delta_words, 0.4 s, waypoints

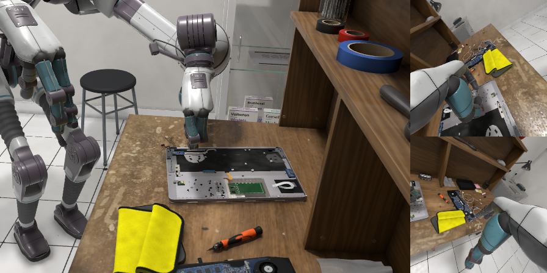R -248 320 645, 0 100 0, 70 0 -72, 119, tips 21 -13 152, 30 130 154, 6 130 155. L 0 492 838, 0 100 -1, -18 1 98, 9, tips 24 -37 134, 26 -79 135, 8 -54 93. Camera 598, 3 49 87, 100 -6 0

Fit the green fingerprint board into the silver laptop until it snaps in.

R right 1 near 1 L right 2 up 9 away 5 tipaway 0 close 1t500501500i500500500m500500500
